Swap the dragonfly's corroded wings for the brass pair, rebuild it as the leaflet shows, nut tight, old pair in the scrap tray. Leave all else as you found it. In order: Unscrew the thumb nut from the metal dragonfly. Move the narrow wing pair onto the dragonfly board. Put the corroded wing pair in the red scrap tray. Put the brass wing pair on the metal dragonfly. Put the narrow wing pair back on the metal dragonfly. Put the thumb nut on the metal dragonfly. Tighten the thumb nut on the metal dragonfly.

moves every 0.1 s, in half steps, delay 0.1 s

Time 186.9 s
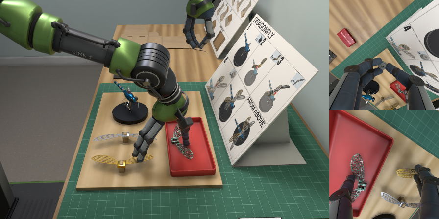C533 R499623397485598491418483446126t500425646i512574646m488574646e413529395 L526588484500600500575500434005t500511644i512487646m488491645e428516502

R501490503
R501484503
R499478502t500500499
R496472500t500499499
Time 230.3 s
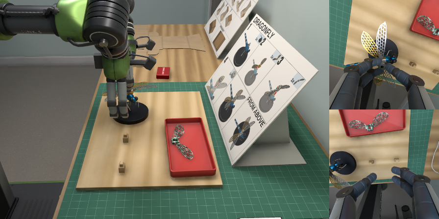C533 R473594399500600500503500400032t500475645i512524647m488524647e389531394 L473605445500600500523500403004t500510643i512487645m488492644e391529496

L499502502497544501500
L499502502497544501500
L497502501499544502500
L497500501500546500500
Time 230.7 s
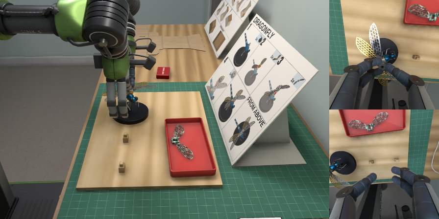C533 R473594399500600500503500400032t500475645i512524647m488524647e389531394 L472605445500600500498500400004t500511644i512487645m488492644e395527495

L499500502500546500500
L499502502500546500500
R498498499 L499502502500546500500
L499502502500548500500
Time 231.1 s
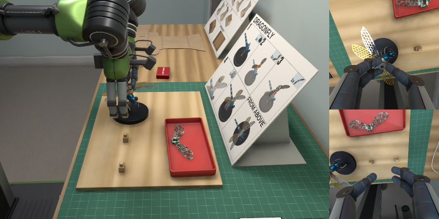C533 R473594399500600500503500400032t500475645i512524647m488524647e389531394 L472605445500600500473500404004t500511644i512487645m488492644e400526493

L499500502500548500500
L499500502499548502500
L499502502499546502500
L499502502499546502500
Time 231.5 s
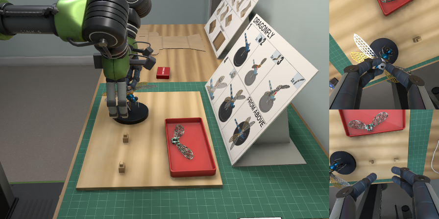C533 R473594399500600500503500400032t500475645i512524647m488524647e389531394 L472605445500600500448501415004t500511644i512487645m488492644e404523491

L499502502500546500500
L499502502500548500500
L499500502500548500500m500514493
L499500502500546500500
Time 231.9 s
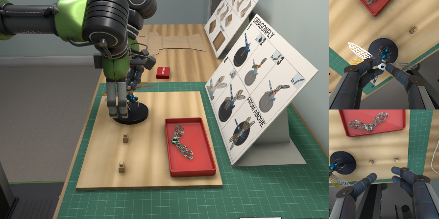C533 R473594399500600500503500400032t500475645i512524647m488524647e389531394 L472605446500600500427500431004t500511644i512487645m488492644e409521489

L499500502500546500500
L499500502500546500500
L499500502499546502500
L499500502499546502500
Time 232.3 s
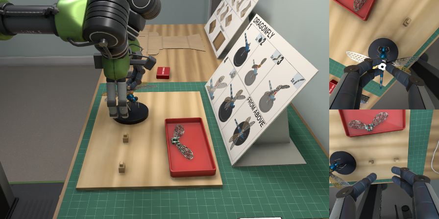C533 R473594399500600500503500400032t500475645i512524647m488524647e389531394 L472605446500600500412500453004t500511644i512487645m488492644e413518486

L499500502500544500500
L499500502500544500500
L499500502500544500500
L499500502500544500500
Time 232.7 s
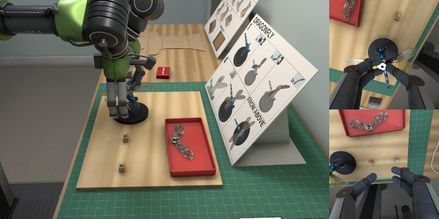C533 R473594399500600500503500400032t500475645i512524647m488524647e389531394 L472605446500600500403500477004t500511644i512487645m488492644e416515484

L499502502500544500500
L499502502500542500500
L500502500500542500500
L500502500500540500500
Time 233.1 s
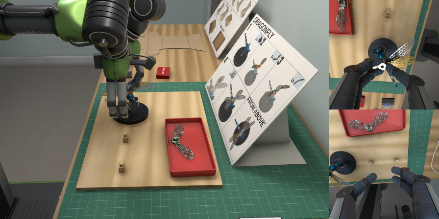C533 R473594399500600500503500400032t500475645i512524647m488524647e389531394 L472605446500600500400500501004t500511644i512487645m488492644e419513481

L500502500500540500500
L500502500500540500500
L500502500500540500500m500513494
L500502500500538500500
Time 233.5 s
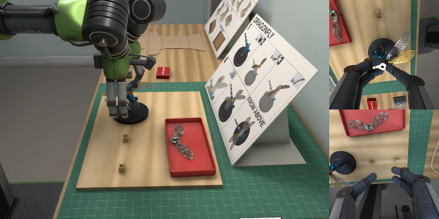C533 R473594399500600500503500400032t500475645i512524647m488524647e389531394 L472605446500600500403500524004t500511644i512487645m488492644e420510478

L500502500500536500500
L500502500500534500500
L500502500500524500500
hold
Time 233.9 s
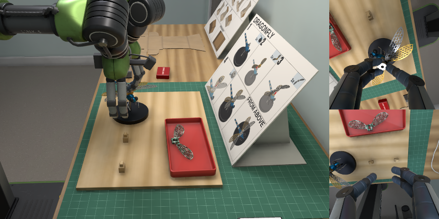C533 R473594399500600500503500400032t500475645i512524647m488524647e389531394 L472605446500600500410500544004t500511644i512487645m488492644e421509476

hold
hold
L500502500500512500500
L500502500500524500500
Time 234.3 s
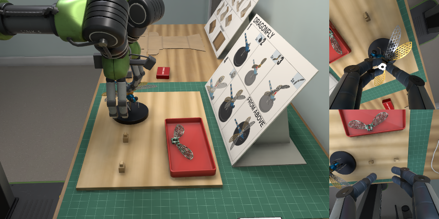C533 R473594399500600500503500400032t500475645i512524647m488524647e389531394 L472605447500600500413500549004t500511644i512487645m488492644e421509476

L500502500501532498500
L500500500501536498500
L500500500501538498500
L500500500500538500500t500476486m500512495
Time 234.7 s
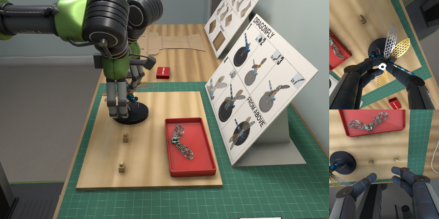C533 R473594399500600500503500400032t500475645i512524647m488524647e389531394 L473605447500600500421500561004t500511644i512487645m488493644e420509475

L500500500500538500500
L500500500500540500500
L500500500500540500500
L500500500500542500500
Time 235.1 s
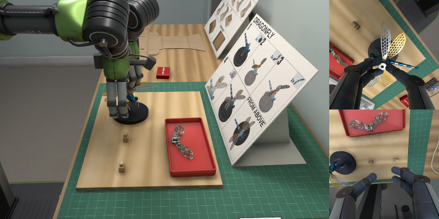C533 R473594399500600500503500400032t500475645i512524647m488524647e389531394 L473605447500600500436500577004t500511644i512487645m488492644e418510474

L500500500500542500500
L500500500499542497500
L500500500499544497500
L500500500501544498500
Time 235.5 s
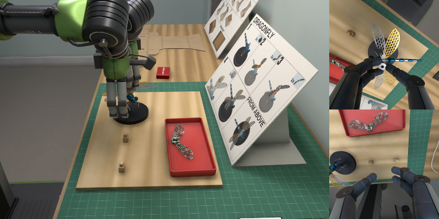C533 R473594399500600500503500400032t500475645i512524647m488524647e389531394 L473605447500600500457500590004t500511643i512487645m488492644e415512474

L500500500500544500500
L500500500500544500500
L500500500500544500500
L500500500500546500500
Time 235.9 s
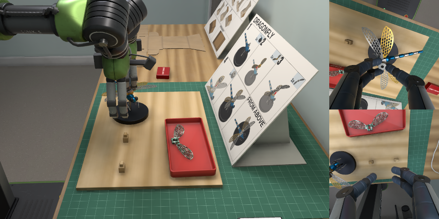C533 R473594399500600500503500400032t500475645i512524647m488524647e389531394 L473605447500600500480500598004t500511643i512487645m488492644e411515476

L500500500501546498500
L500500500501546498500
L500500500501546498500
L500500500500546500500
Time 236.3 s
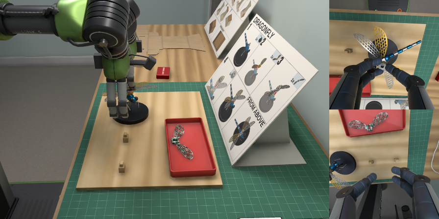C533 R473594399500600500503500400032t500475645i512524647m488524647e389531394 L473605447500600500506500600004t500511643i512487645m488492644e407518477

L500500500500546500500
L500500500500546500500
L500500500499546497500
L500500500499546497500
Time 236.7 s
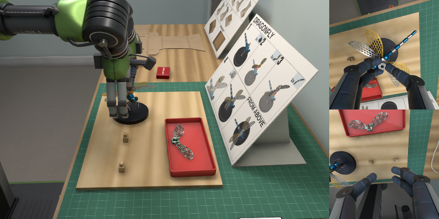C533 R473594399500600500503500400032t500475645i512524647m488524647e389531394 L473605446499600500532500595004t500510643i512487645m488492644e403521479

L500500500499546497500
L498500499500546500500
L498500499500546500500
L498500499500546500500
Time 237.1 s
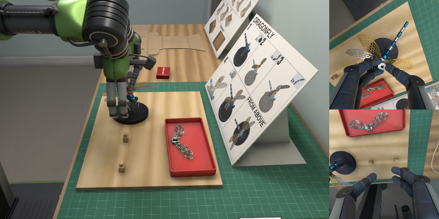C533 R473594399500600500503500400032t500475645i512524647m488524647e389531394 L474605446500600500556500583004t500510643i512487645m488493644e398524482

L498500499501544498500
L498500499501544498500
L497500501499544497500
L497500501498544499500t500479489i500522490m500509497
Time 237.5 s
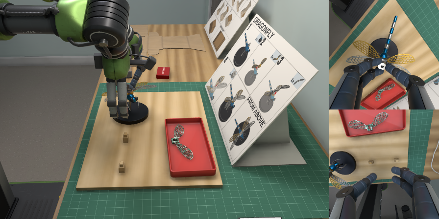C533 R473594399500600500503500400032t500475645i512524647m488524647e389531394 L474605446500600500576500565004t500510643i512487645m488493644e394526485

L497500501498544499500t500477486i500524488m500511495
L497500501500544500500
L497500501500542500500t500477487
L497500501501542498500m500511495
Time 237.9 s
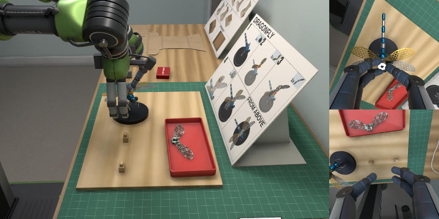C533 R473594399500600500503500400032t500475645i512524647m488524647e389531394 L474605446500600500590500543003t500510643i512487645m488493644e391528489

L497500501499542497500
L497500501499542497500
L497500501498540499500
L497500501500540500500
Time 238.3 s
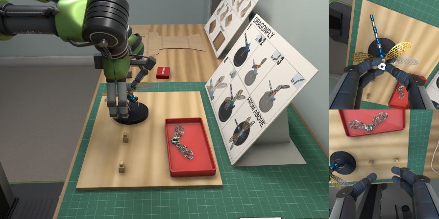C533 R473594399500600500503500400032t500475645i512524647m488524647e389531394 L474605446500600500598500520003t500510643i512486645m488493644e388529491

L497500501500538500500
L497500501500538500500
L497500501498536499500
L497500501498536499500
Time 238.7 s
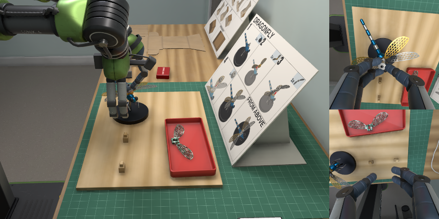C533 R473594399500600500503500400032t500475645i512524647m488524647e389531394 L474605445500600500600500497003t500510643i512486645m488494644e387529493

L497500501498536499500
L497500501500534500500
L497500501500524500500
hold
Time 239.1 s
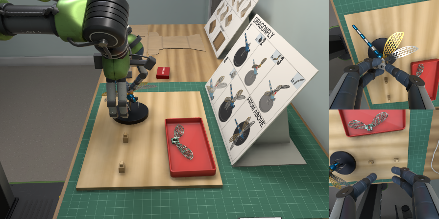C533 R473594399500600500503500400032t500475645i512524647m488524647e389531394 L474605445500600500597500477003t500510643i512486645m488494644e385530495

hold
Li500525487m500509496
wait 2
L497498501
L497494501
L497492501
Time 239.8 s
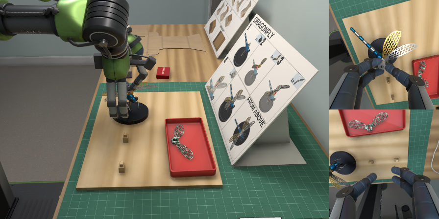C533 R473594399500600500503500400032t500475645i512524647m488524647e389531394 L473605445500600500596500472003t500510643i512486645m488494644e385530495

L496490502t500482491i500522490m500505498
hold
Lt500479489i500524489m500508497
Lt500477487i500526487m500510495
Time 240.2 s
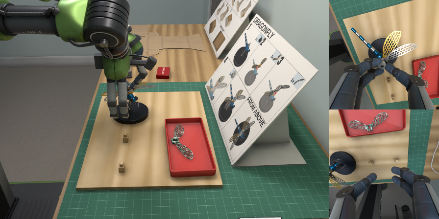C533 R474594399500600500503500400032t500475645i512524647m488524647e389531394 L473604445499600500596501472004t500510643i512486646m488493645e385530495

Lm500511495
hold
Li500526486
Lt500488494i500514494m500505498
Lt500499500i500501500m500499500
Lt500501500i500499500m500498500
L499494502t500502500i500498500m500498500
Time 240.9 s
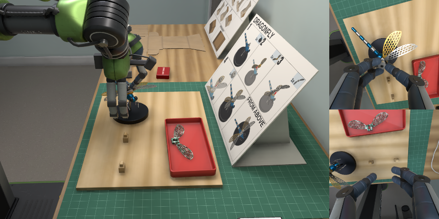C533 R473594399500600500503500400032t500475645i512524647m488524647e388531394 L473604445500600500596500471005t500511644i512485646m488492645e385530495

Lt500503499i500497499m500497499
Lt500509500i500493499m500489500
Lt500515501i500486500m500481500
Li500489500m500479500
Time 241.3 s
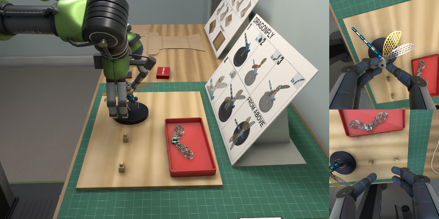C533 R473594399500600500503500400032t500475645i512524647m488524647e389531394 L473603445500600500596500471014t500515643i512481646m488487645e385530495

Lt500508501i500495500m500489500
Lm500497501
Lm500502501
L494496501
L493494503500488500500
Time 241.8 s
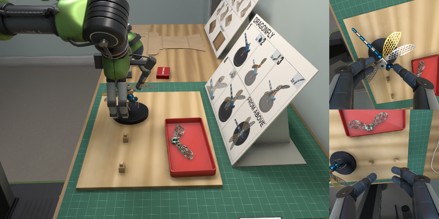C533 R473594399500600500503500400032t500475645i512524647m488524647e389531394 L473604445500600500596500471040t500528645i512472646m488471646e385530495

L495494504500464500500
L496496502500440500500
L499498502500426500500
L498498499501418498500
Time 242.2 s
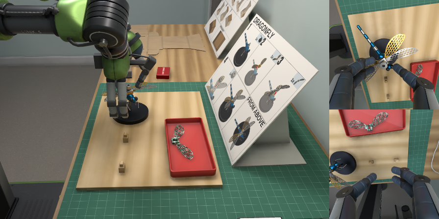C533 R473594399500600500503500400032t500475645i512524647m488524647e389531394 L473603446499600500599501487039t500528645i512472646m488472647e385530495

L500498500501414498500
L500498500501410498500
L500498500500408500500
L499500502500404500500
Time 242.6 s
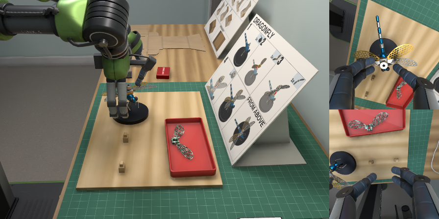C533 R473594399500600500503500400032t500475645i512524647m488524647e389531394 L473603445500600500594500535039t500528645i512472646m488472647e389528490

L500498500500402500500
L499498502500398500500
L500496500502398501500
L499498502502394501500
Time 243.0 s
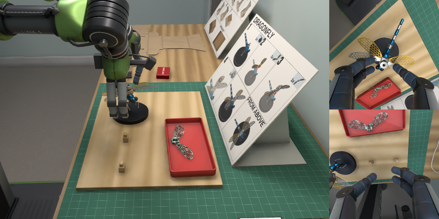C533 R473594399500600500503500400032t500475645i512524647m488524647e389531394 L473603445500600499560501580039t500528645i512472646m488472647e397525483

L499498502502392501500
L497498501500390500500
L497496501500390500500
L496496502500390500500
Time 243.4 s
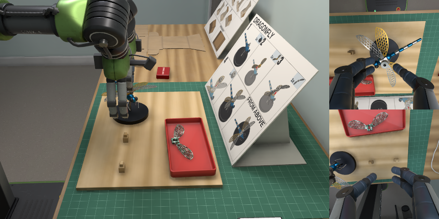C533 R473594399500600500503500400032t500475645i512524647m488524647e389531394 L473603445501600500502500600039t500528645i512472646m488472647e407518477

L498496503499388502500
L498498503499386502500
L500498504499386502500
L498498503499386502500
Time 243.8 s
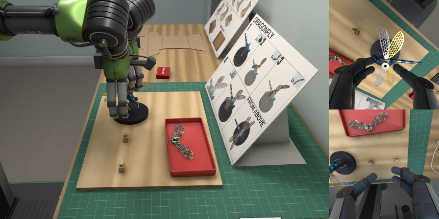C533 R473594399500600500503500400032t500475645i512524647m488524647e388531394 L473603445501600500441501581039t500528645i512472646m488472647e417511474

L497496505499384502500
L498496503499384502500
L497496505499386502500
L498498503500386500500
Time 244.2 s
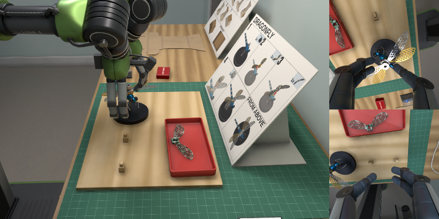C533 R473594399500600500503500400032t500475645i512524647m488524647e388531394 L474603445501600500403501526039t500528645i512472646m488472647e421510478

L496498502500386500500
L497498501500388500500
L498500503497390501500
L496500502497390501500
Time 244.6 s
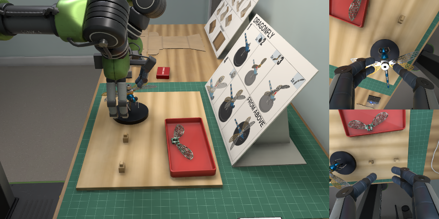C533 R473594399500600500503500400032t500475645i512524647m488524647e388531394 L474603445500600501408501461039t500528645i512472646m488472647e415516485

L497500505498392499500
L496498502498394499500
L496498502498396499500
L496498502498398499500
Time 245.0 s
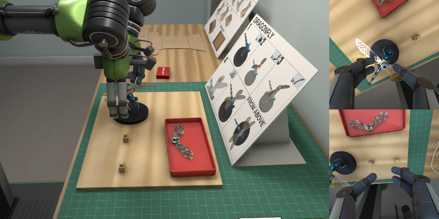C533 R473594399500600500503500400032t500475645i512524647m488524647e388531394 L474603446500600500449500414039t500528645i512472646m488472647e405523491

L497498501498400499500
L497498501500404500500
L496500500500408500500
L497500501500412500500
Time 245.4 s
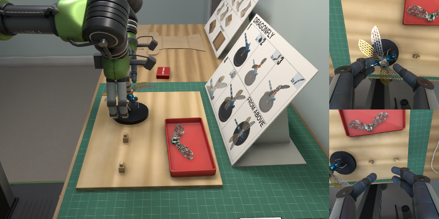C533 R473594399500600500503500400032t500475645i512524647m488524647e389531394 L473603446500600500505500400039t500528645i512472646m488472647e394528495

L497498501499414497500
L497498501499418497500
L497498501499420497500
L498498499498436499500
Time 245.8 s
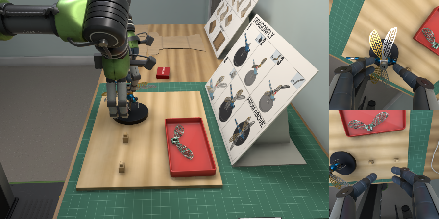C533 R473594399500600500503500400032t500475645i512524647m488524647e389531394 L473603446500600500553500415039t500528645i512472646m488472647e387530497

hold
L498498499500484500500
hold
hold
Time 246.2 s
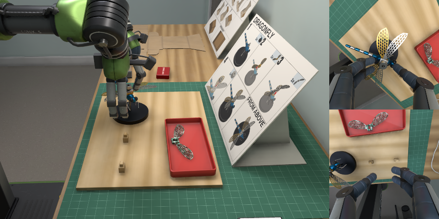C533 R473594399500600500503500400032t500475645i512524647m488524647e389531394 L473603446500600499575500433039t500528645i512472646m488472647e385530497

hold
L497500501t500497500i500503500m500504500
L497502501t500496500i500509500m500505500
L497504501i500504500m500505500
L498504499t500496500i500504500m500505500
